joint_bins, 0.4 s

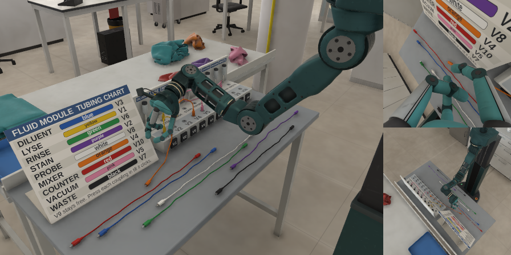R joints -9 31 84 75 -96 105, 522 259 1041, 3 57 -82, 23 -80 -55, 27, tips 0 30 107, 16 9 152, -15 9 152. Torso joints 755. Base. Camera -168 782 1625, 59 -60 -54, -72 -69 0

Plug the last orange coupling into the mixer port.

128 122 78 141 144 102 46 128 128 128 128 128 128 128 128 128 128 128 128 128
